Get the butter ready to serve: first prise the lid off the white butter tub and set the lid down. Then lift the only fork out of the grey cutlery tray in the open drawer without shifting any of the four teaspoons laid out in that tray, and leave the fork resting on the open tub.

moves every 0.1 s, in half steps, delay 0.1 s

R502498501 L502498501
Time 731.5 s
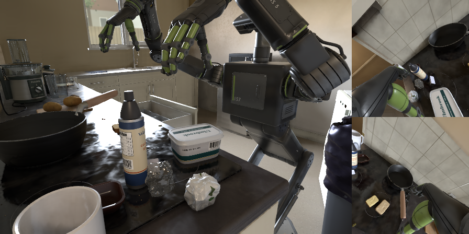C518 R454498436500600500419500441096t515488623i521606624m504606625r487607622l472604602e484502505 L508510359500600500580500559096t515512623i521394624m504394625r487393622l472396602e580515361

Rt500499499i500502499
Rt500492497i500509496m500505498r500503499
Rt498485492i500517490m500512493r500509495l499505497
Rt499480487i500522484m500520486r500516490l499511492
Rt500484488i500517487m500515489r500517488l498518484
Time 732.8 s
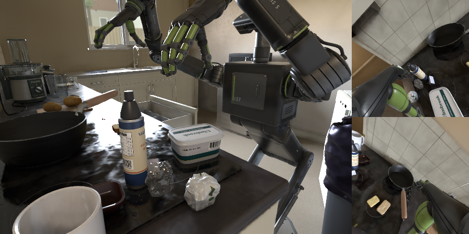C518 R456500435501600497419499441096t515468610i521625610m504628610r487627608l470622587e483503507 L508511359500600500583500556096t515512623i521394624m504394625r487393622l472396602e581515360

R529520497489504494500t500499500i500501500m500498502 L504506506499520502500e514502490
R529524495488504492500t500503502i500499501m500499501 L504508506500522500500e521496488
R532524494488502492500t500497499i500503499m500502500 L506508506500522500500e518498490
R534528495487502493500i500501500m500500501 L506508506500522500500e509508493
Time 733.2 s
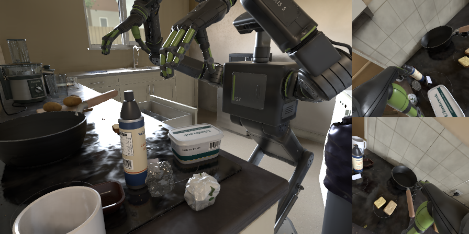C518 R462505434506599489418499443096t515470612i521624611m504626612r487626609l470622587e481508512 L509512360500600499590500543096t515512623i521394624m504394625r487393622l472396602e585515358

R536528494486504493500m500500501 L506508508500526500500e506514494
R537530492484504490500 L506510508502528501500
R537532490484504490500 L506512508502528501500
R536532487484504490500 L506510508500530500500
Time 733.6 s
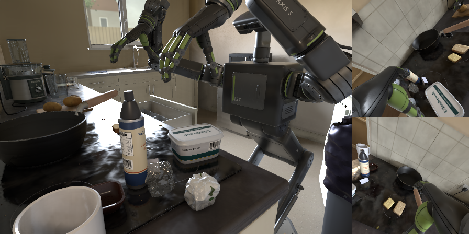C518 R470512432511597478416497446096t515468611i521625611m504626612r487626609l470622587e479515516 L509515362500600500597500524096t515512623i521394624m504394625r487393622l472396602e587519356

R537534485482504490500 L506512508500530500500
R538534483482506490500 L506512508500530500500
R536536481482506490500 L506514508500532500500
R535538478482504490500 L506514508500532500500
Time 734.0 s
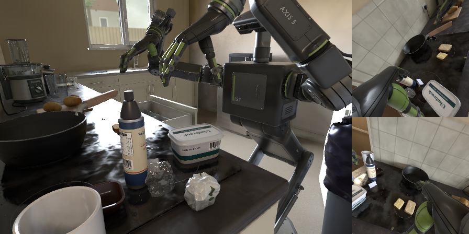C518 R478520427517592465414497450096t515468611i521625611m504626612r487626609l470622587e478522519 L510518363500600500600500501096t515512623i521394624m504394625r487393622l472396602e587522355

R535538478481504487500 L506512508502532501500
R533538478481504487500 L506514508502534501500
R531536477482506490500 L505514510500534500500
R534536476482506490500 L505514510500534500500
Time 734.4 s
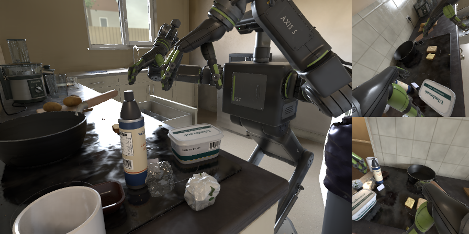C518 R485528422523585452412498453096t515468611i521625611m504626612r487626609l470622587e477529520 L511522365500600500597500476096t515512623i521394624m504394625r487393622l472396602e586526355

R533536473481504489500 L505512510500534500500
R531536473481504489500 L505512510500534500500
R528534474482506490500 L505514510500532500500
R526532473482506490500 L506514508500532500500
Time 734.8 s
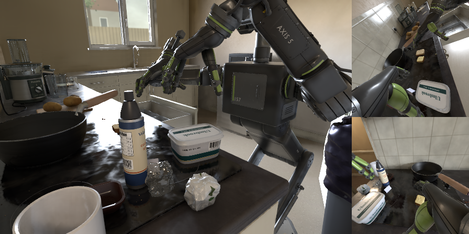C518 R492536415527575440410499457096t515468611i521625611m504626612r487626609l470622587e476537519 L512525367500600500587500451096t515512623i521394624m504394625r487393622l472396602e584528356

R527532471482504492500 L506512508500532500500
R527530471482504492500 L506510508500530500500
R524530473484502492500 L506510508500528500500e495494502
R524530473486500493500 L506512508500528500500e504490499
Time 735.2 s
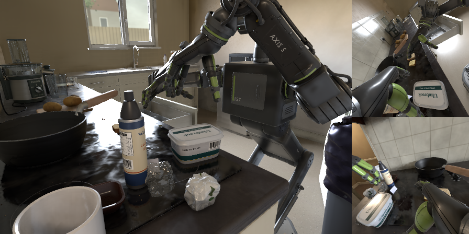C518 R497543409530564430408500460096t515468611i521625611m504626612r487626609l470622587e477545516 L512528369500600500573500432096t515512623i521394624m504394625r487393622l472396602e583528357

R521526471487500493500 L506510506500526500500e499494502
R519524471489500494500 L506510506500526500500e494498504
R514522471489500496500 L506510508500526500500e497492503
R514520471489500496500 L504508508500522500500e497490503
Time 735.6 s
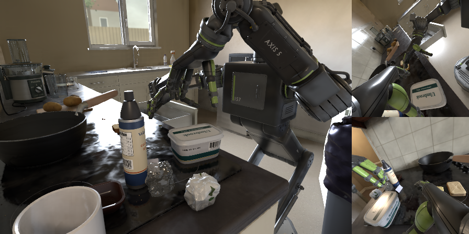C518 R501549402533556424408500460096t515468611i521625611m504626612r487626609l470622587e478552511 L513531370500600500558500419096t515512623i521394624m504394625r487393622l472396602e582527357

R514518473491500497500 L504506508500520500500e494492504
R510516476491500497500 L504506508500518500500
R507514479492502497500 L504504506500516500500
R507512481493502495500 L502504505500514500500e499496504
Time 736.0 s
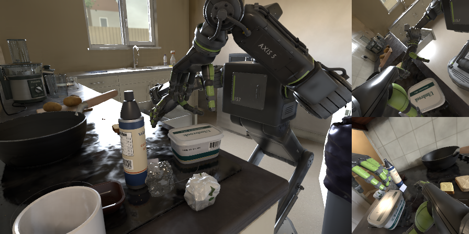C518 R504553396534550420408500460096t515468611i521625611m504626612r487626609l470622587e480558508 L514533371500600500545500411096t515512623i521394624m504394625r487393622l472396602e581526358

R507508487 L502502505500510500500
R504502495498500499500
hold
hold
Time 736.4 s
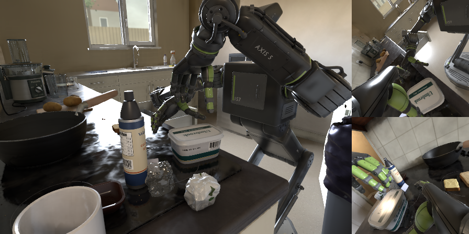C518 R504554393535547419408500461096t515468611i521625611m504626612r487626609l470622587e481560506 L514533371500600500540500408096t515512623i521394624m504394625r487393622l472396602e581525358

hold
hold
R501496503
R501494503 L503498503
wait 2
Rt500499499i500500499m500500499r500500499
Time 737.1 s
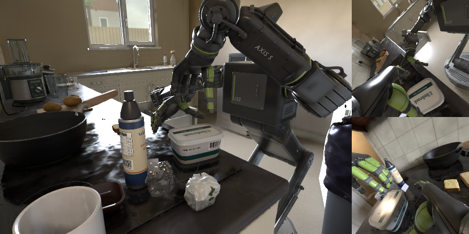C518 R504554393535547419408500461096t515468611i521625611m504626612r487626609l470622587e481560506 L514533372500600500540500408096t515512623i521394624m504394625r487393622l472396602e581525358

R502498501t500496495i500504496m500504496r500504496l499503496
R506500496497500501500 L501496503
R507502492i500504497l499503496
R505502491
R503502492498500499500
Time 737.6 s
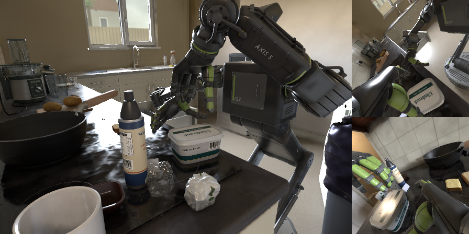C518 R505554391535547419408499461096t515464606i521630607m504630609r487630605l470623586e481561505 L514533372500600500540500408096t515512623i521394624m504394625r487393622l472396602e581525358

R505502493
R505502491497500501500
R505502491
R505504491
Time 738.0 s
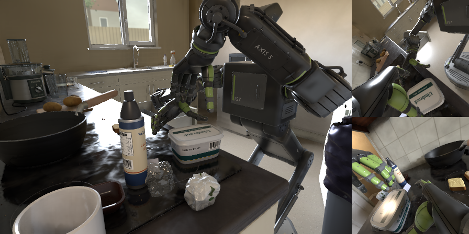C518 R506555389535546418408499460096t515464606i521630607m504630608r487630605l470624585e482562503 L514533372500600500540500408096t515512623i521394624m504394625r487393622l472396602e581525358

R505502491
R505502491497500501500
R505502493
R505502493
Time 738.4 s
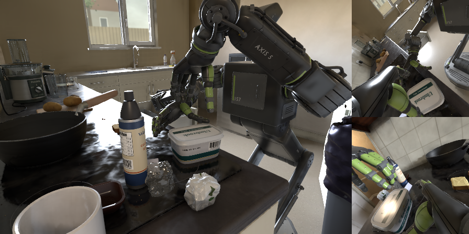C518 R507556387534545418408498460096t515464606i521630607m504630608r487630605l470624585e483563501 L514533372500600500540500408096t515512623i521394624m504394625r487393622l472396602e581525358

R505500493498500499500
R505500491
R505502491497502501500
R505502491
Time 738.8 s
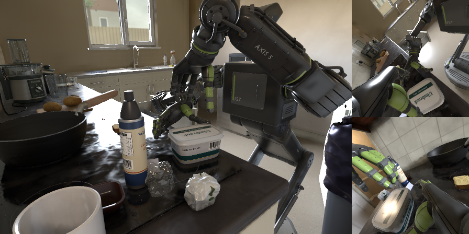C518 R508557385534544417408497461096t515464606i521630607m504630608r487630605l470624585e483564499 L514533372500600500540500408096t515512623i521394624m504394625r487393622l472396602e581525358

R505500491497500501500
R505500491
R505502493498500499500
R505502493498500499500
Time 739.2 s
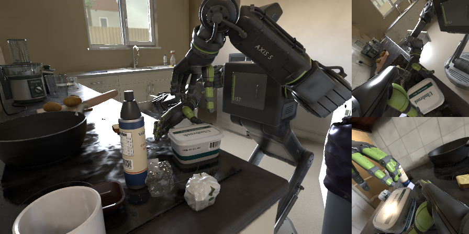C518 R508558383534543416408496461096t515464606i521630607m504630608r487630605l470624585e484565497 L514533372500600500540500408096t515512623i521394624m504394625r487393622l472396602e581525358

R505502493497500501500
R505502493
R505502491
R505502491498500499500
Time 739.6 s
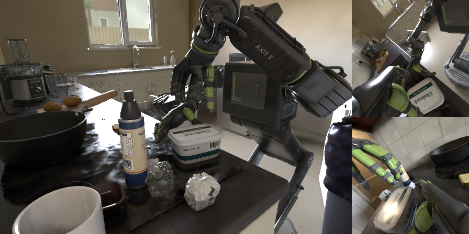C518 R509558380534542416408496461096t515464606i521630607m504630608r487630605l470624584e485566495 L514533372500600500540500408096t515512623i521394624m504394625r487393622l472396602e581525358

R505502493
R504502495497500501500e498492495
R503500497e495488496
L501498503
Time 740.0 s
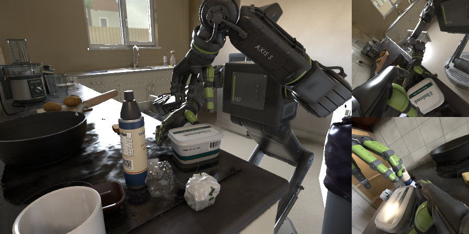C518 R510559379534541415408495461096t515464606i521630607m504630608r487630605l470624584e485566494 L514533372500600501540501408096t515512623i521394624m504394625r487393622l472396602e581525358

hold
hold
Rt501507508i500487510m500488510r500488510l502489511
Rt501512510
Ri500487510m500487510r500488509l502488511
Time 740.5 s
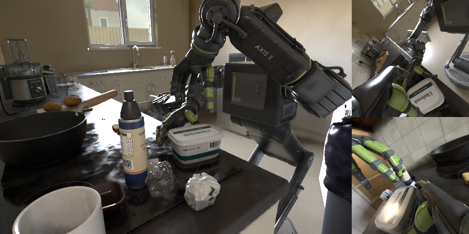C518 R510559379534541415408495461096t515470612i521621615m504622616r487622612l472614595e485566494 L514533372500600501540501408096t515512623i521394624m504394625r487393622l472396602e581525358

Rt500509505i500488508m500487508r500487508l500489508
Ri500492506m500487507r500488507
Rt500504502i500502498m500493503r500489505
Rt500503502m500495502r500496502
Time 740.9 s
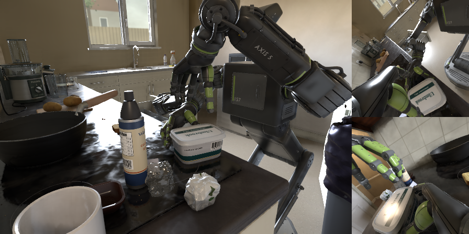C518 R510559379533541415408495461096t515479618i521612621m504607624r487607621l472602603e485566494 L514533372500600501540500408096t515512623i521394624m504394625r487393622l472396602e581525358

Rt500505503m500497501r500497501
Rt500507504m500497501
Rt500507504
Rt500503502r500501500l500502499
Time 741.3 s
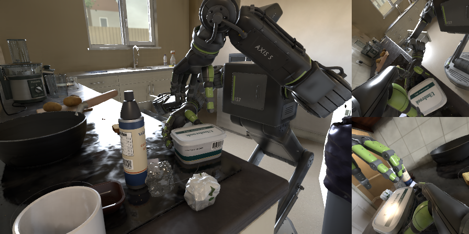C518 R510559379534541415408495461096t515484622i521618617m504605625r487605622l472602604e485566494 L514533372500600500540500408096t515512623i521394624m504394625r487393622l472396602e581525358

Rt500503500i500498501m500499500
R500498500t500505501i500496502m500498501
hold
Rt500506502i500496502m500497500r500499500l500499500
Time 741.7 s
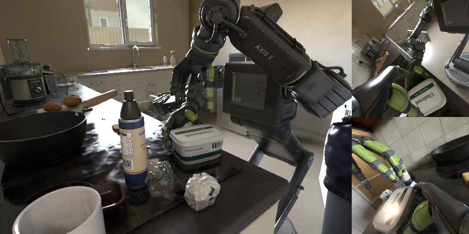C518 R510559379534541415408495461096t515488622i521615618m504603626r487606622l472604603e485566494 L514533372500600501540501408096t515512623i521394624m504394625r487393622l472396602e581525358

hold
hold
Rr500499500
Rt500509503i500495503m500493500r500495500l500497502
Rr500495500
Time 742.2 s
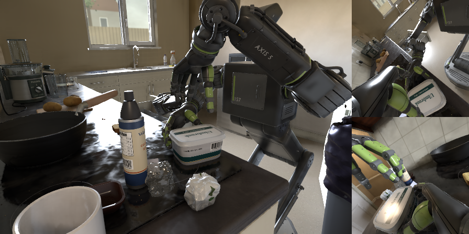C518 R510559379534541415408495461096t515489623i521612620m504602625r487604622l472603603e485566494 L514533372500600500540500408096t515512623i521394624m504394625r487393622l472396602e581525358

Rt500508502
hold
Rt499503501r500499500
Rt499502500i500501500m501496500
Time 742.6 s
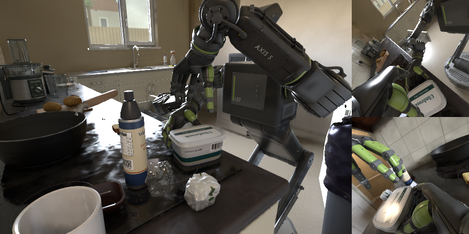C518 R510559379534541415408495461096t515491624i521609622m504600625r488599622l472600605e485566494 L514533372500600501540500408096t515512623i521394624m504394625r487393622l472396602e581525358

Rt500501500
Rt500505501i500499500m501495500
Rt500506502i500498501
Rt500508502i500497501m500494500r500498500l500498501
Rt500507502m500494501
Ri500498501
hold
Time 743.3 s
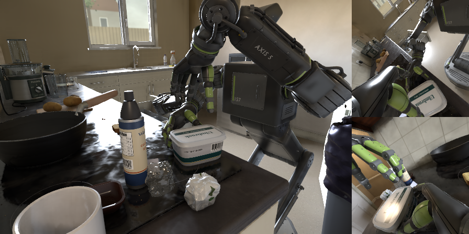C518 R510559379534541415408495461095t515492624i521607623m504599625r488598622l472598606e485566494 L514533372500600500540500408096t515512623i521394624m504394625r487393622l472396602e581525358

hold
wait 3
L502500501
L504504501
L504508501498500499500
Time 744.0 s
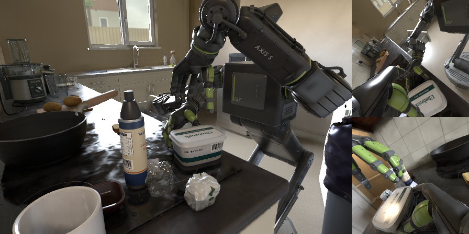C518 R510559379534541415408495461095t515493624i521606623m504599626r488597622l472598606e485566494 L514534371500600500540500408096t515512623i521394624m504394625r487393622l472396602e581526358

L504510501
L504510499498502499500
L503508499
L503508499498500499500
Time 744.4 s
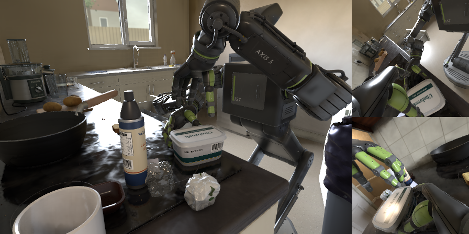C518 R510559379534541415408495461095t515493624i521606623m504598626r488597622l472598606e485566494 L515536371500600499539499408096t515512623i521394624m504394625r487393622l472396602e582527357

L503510499
L503510499498500499500
L503508499
L502508501497502501500
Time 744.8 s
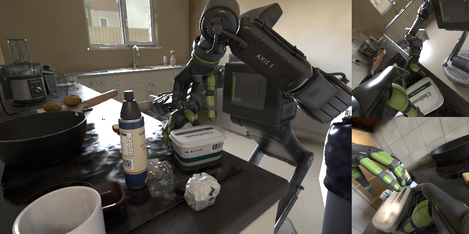C518 R510559379534541415408495461095t515493624i521606623m504598626r488597622l472598606e485566494 L515539370501600498539498408096t515512623i521394624m504394625r487393622l472396602e582528357

L502510501
L504510501498500499500
L504508501
L504508501498500499500
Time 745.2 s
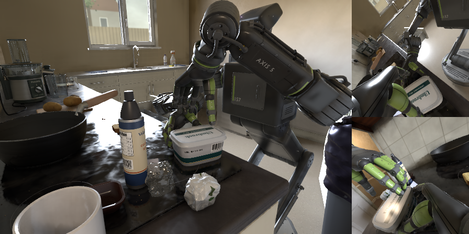C518 R510559379534541415408495461095t515493624i521606623m504598626r488597622l472598606e485566494 L515541370501600497539497408096t515512623i521394624m504394625r487393622l472396602e583530356

L502510501498500499500e503498497
L501510503498500499500
L501508503498500499500
L501510503498502499500
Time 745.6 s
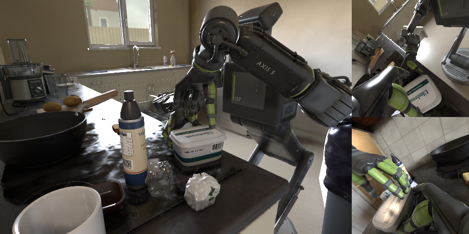C518 R510559379534541415408495461094t515493625i521606623m504598626r488597622l472598606e485565494 L516544370502600495539495408096t515512623i521394624m504394625r487393622l472396602e584530356

L502508501498502499500
L502508501498500499500
L501508503498500499500
L501508503
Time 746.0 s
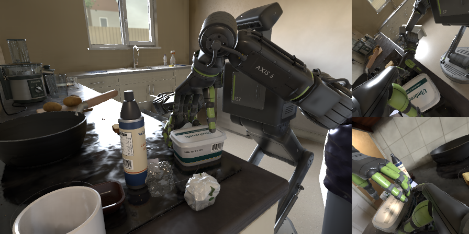C518 R510559379534541415408495461094t515493625i521606623m504598626r488597622l472598606e485565494 L516546370502600494538494408096t515512623i521394624m504394625r487393622l472396602e584532355

L501508503
L501510503
L501510503
L501508503
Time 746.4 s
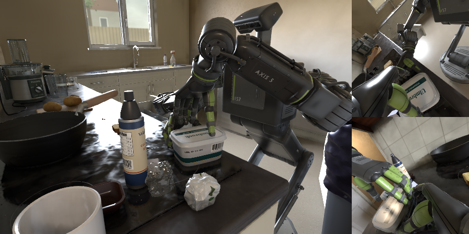C518 R510559379534541415408495461094t515493625i521606623m504598626r488597622l472598606e485565494 L516549370502600494538493408096t515512623i521394624m504394625r487393622l472396602e585533355

L501508503
L502508501
L502510501
L501510503
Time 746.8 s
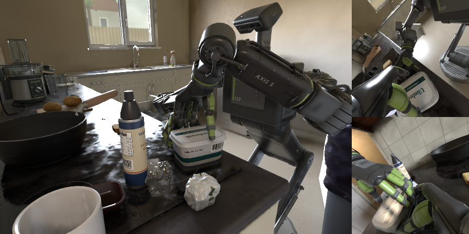C518 R510559379534541415408495461094t515493625i521606623m504598626r488597622l472598606e485565494 L516551370502600494538494408096t515512623i521394624m504394625r487393622l472396602e585535355

L501508503
L504504501
hold
L501498503
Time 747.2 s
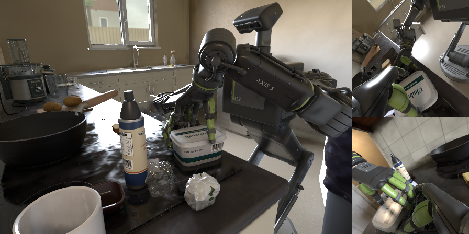C518 R510559379534541415408495461094t515493625i521606623m504598626r488597622l472598606e485565494 L516553370502600494538494408096t515512623i521394624m504394625r487393622l472396602e586536354

hold
Lt500498501i500502501m500502500r500502500l500502501
Lt500489501i500512501m500512500r500512500l500509505
Lr500512500l500508504
L501498503t500502500i500505500m500505500r500505500
Lt500492502i500500501l501503501
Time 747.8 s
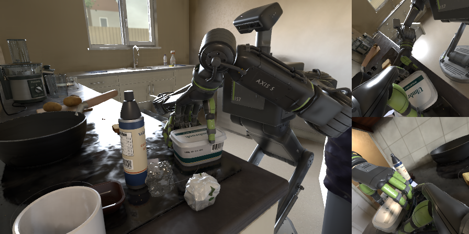C518 R510559379534541415408495461094t515493625i521606624m504598626r488597622l472598606e485565494 L516553370502600494538493408092t515509623i521402625m504402625r487402621l472404607e586536354

Lt500476503i500508502m500503500r500502500
Rt501505501 Lt501460502i499515502m500508500r500504501
Lt502453499i499522501m500512500r500506501l499497499
Lr500507501
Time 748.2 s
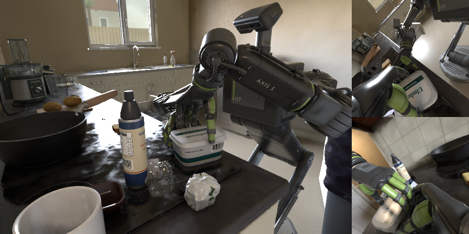C518 R510559379534541415408495461094t515493625i521606624m504598626r488597622l472598606e485565494 L516553369502600494538493408090t515507624i521402626m504402625r487402622l473409608e586536354

Lr500506501
Lt501455499
hold
hold
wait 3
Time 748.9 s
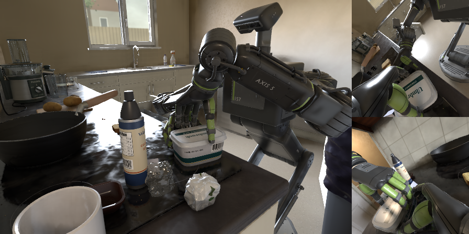C518 R510559379534541415408495461094t514493624i521606623m504598626r488597622l472598606e485565494 L516553370502600493538493408090t515507624i521403626m504402625r487402622l472405607e586536354

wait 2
R503498499i500499500
hold
R503498497
R504500495
Rt502506502e498492493 Lt500455499i500521502r501506500
R504500495
hold
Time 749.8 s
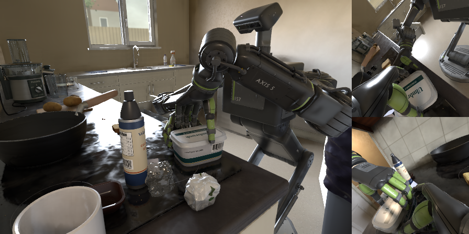C518 R510559378533541415408495461094t514492624i521606623m504597626r488597622l472598606e485564494 L516553369502600493538493408090t515507624i521403626m504403625r487402622l472405607e586536354

hold
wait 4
L499498504504500501500
L501496504506500502500
L501496504505500504500
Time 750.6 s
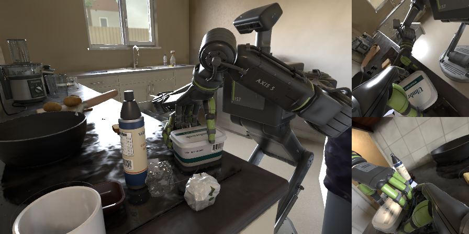C518 R510559378534541415408495461094t514492624i521606623m504597626r488597622l472598606e485564494 L516553369502600495538494408090t515508624i521403626m504403625r488403621l472405607e586536354

L501496504505500504500
hold
L501496504506502502500
L501496504508502503500
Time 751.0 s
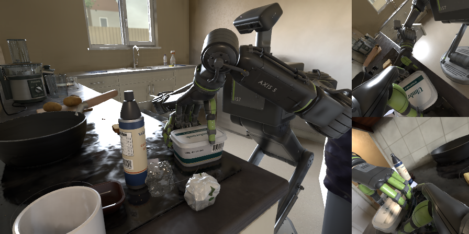C518 R510559378534541415408495461094t515492624i521605623m504597626r488597622l472598606e485564494 L516552369501600496538496408090t515508624i521403626m504403625r488403621l472405607e586536354

L498496506507500505500
L498496506507500505500
hold
hold
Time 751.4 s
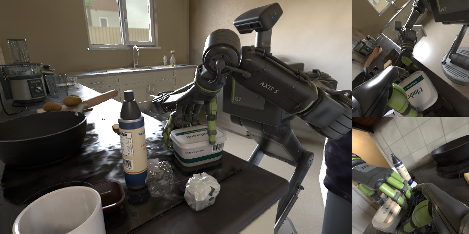C518 R510559378534541415408494461094t516492624i521605623m504597626r488597622l472598606e485564493 L516552369500600499538499408090t515508624i521403626m504403626r488403621l472405607e587537354

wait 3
L497496508
R503502497e498492495
R503502499501500498500e495484496 L497494508505500504500
R501504498e494482498 L499492508507500505500
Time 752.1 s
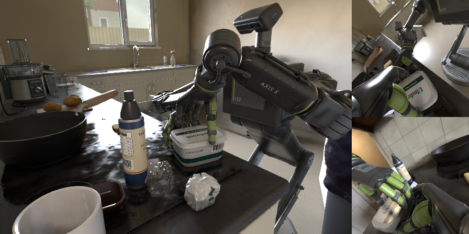C518 R510559378534541415408495461094t516492624i521605623m504597626r488597622l472598606e484562494 L516552369500600499539499408090t515508624i521403626m504403626r488403621l472405607e587537354

hold
hold
Rt499507501m500497500 L499492510505502504500
Lr500507501
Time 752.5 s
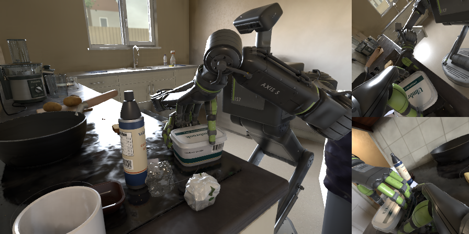C518 R510559378534541415408495461095t516491624i521605623m504597625r488597622l472598606e483561494 L516552369500600500538500408090t515508624i521404626m504403626r488403621l472405607e587537354

hold
Re507510492 L497492508506500502500
hold
L499492508505502504500
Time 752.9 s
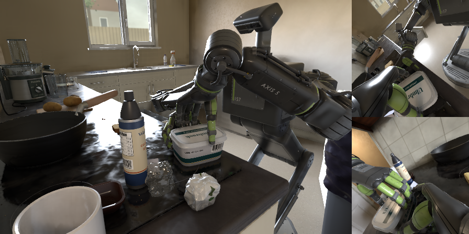C518 R510559378534541415408495461095t516492624i521605623m504598625r488597622l472598606e484562494 L516552369500600501539501408090t515508624i521404626m504403626r487403622l472405607e587537354

hold
hold
hold
R501498503
hold
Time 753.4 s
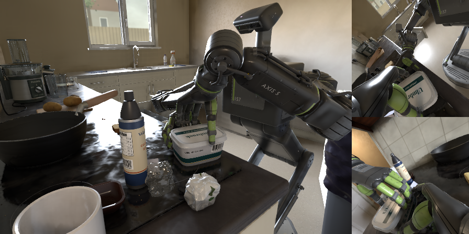C518 R509559378534541415408495461095t516492624i521605623m504598625r488597622l472598606e484562494 L516552369499600502538502408090t515508624i521404626m504403626r487403622l472405607e587537354

L499492508
hold
Rt499506502
Rt499503501m500499500
Rt500499500i500501500m500501500
